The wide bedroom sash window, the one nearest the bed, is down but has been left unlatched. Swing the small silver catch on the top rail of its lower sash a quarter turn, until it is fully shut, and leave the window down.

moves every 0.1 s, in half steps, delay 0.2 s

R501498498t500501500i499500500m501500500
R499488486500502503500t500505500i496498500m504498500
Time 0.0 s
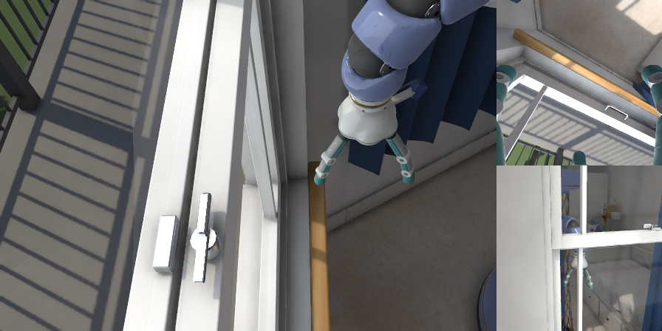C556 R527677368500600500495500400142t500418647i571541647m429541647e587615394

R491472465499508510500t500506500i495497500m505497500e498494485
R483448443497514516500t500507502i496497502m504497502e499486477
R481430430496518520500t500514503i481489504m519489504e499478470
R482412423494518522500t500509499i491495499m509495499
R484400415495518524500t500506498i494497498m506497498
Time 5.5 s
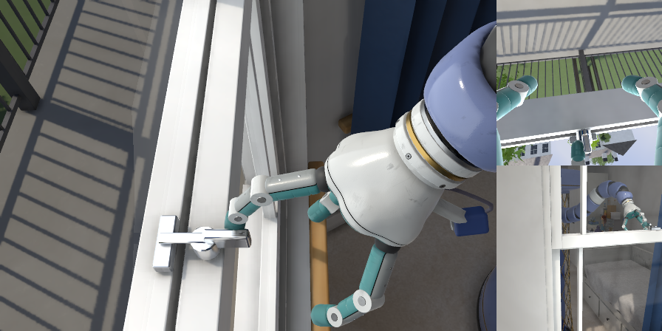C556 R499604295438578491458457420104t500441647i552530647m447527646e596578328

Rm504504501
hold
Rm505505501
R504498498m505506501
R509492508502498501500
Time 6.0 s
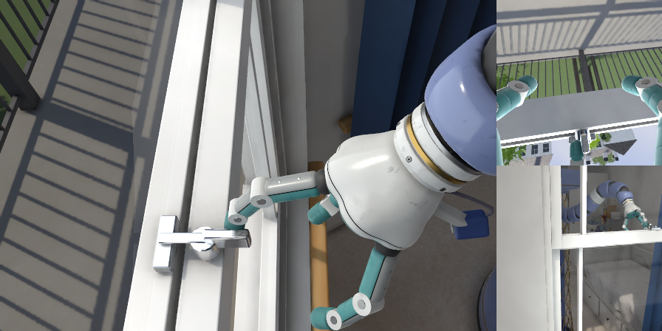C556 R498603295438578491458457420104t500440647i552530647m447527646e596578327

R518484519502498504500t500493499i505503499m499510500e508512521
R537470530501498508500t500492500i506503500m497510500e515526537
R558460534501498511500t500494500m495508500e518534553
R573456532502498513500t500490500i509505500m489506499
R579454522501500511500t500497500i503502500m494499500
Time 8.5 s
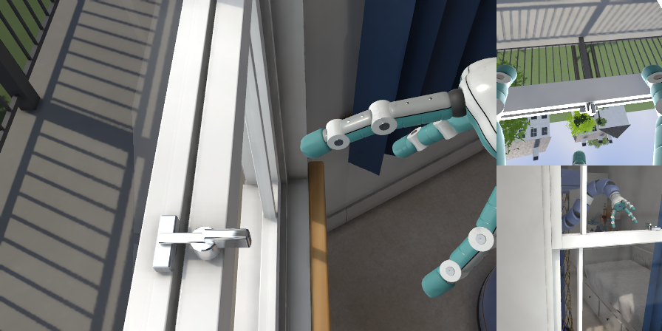C556 R519591302429570491464454419142t500418647i571541647m429541647e601587343

hold
hold
hold
hold
hold
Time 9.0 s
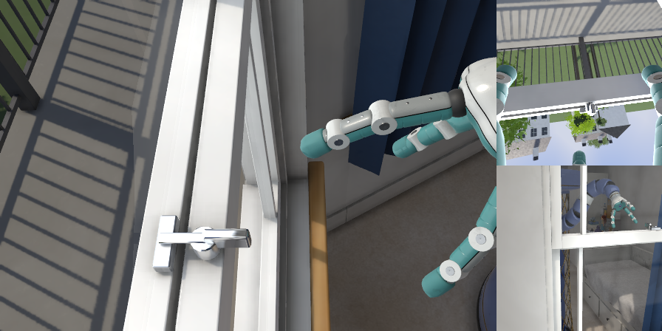C556 R519591302429570491464454419142t500418647i571541647m429541647e601587343

done
